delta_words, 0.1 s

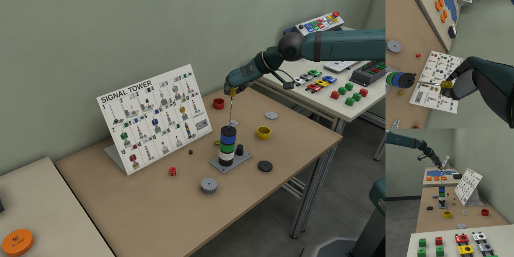R 130 506 862, -15 82 55, -96 0 -27, 9, tips 16 29 124, 15 62 126, 7 45 63. Base. Camera 827, 0 61 80, 100 -1 0

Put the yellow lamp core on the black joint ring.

R right 1 down 4 tipaway 0 close 9t501514496i502486496m500500500 B500500500
